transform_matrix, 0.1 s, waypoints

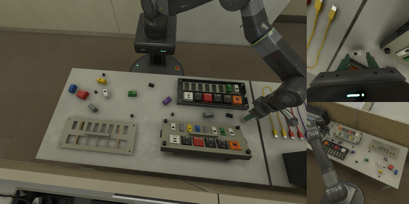R 574 493 781, 0 0 -100, 61 -79 0, 51. Base. Camera 843 76 1430, -41 -6 -91, -10 99 -2
matrix: 0.791 0.611 -0.005 0.574 0.611 -0.791 0.000 0.493 -0.004 -0.003 -1.000 0.781; gripper: 0.051
base: 0.000 0.000 0.000

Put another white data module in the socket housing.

matrix: 0.790 0.614 -0.004 0.573 0.614 -0.790 0.000 0.494 -0.003 -0.002 -1.000 0.773; gripper: 0.061
